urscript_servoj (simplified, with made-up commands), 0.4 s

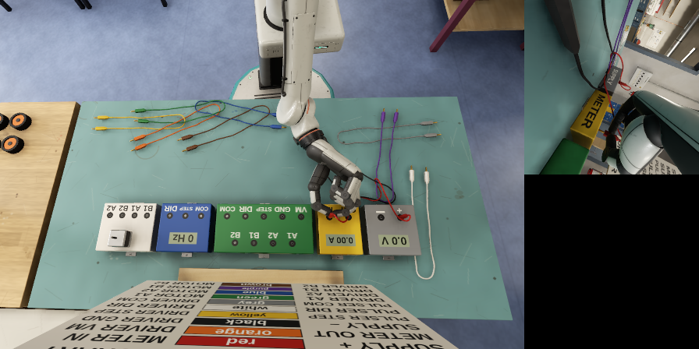R joints 4 33 117 -18 -62 -46, 793 35 83, 93 -24 -27, 26 97 3, 0, tips 25 53 155, 27 76 157, 9 64 89, -14 61 80, -31 59 73. Torso joints 495. Base. Camera 896 -118 774, -32 -2 -95, 7 100 -5
servoj([0.0721, 0.5802, 2.0410, -0.3081, -1.0823, -0.7996])
rq_move(255)
set_thumb([0.025, 0.053, 0.155])
set_index([0.027, 0.076, 0.157])
set_middle([0.009, 0.064, 0.089])
set_ring([-0.014, 0.061, 0.080])
set_little([-0.031, 0.059, 0.073])
set_torso([0.495])
set_base([0.000, 0.000, 0.0000])

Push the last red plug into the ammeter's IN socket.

servoj([0.0706, 0.6015, 2.0354, -0.2954, -1.0975, -0.8068])
set_thumb([0.027, 0.072, 0.145])
set_index([0.030, 0.059, 0.146])
set_ring([-0.014, 0.062, 0.079])
set_little([-0.030, 0.059, 0.073])
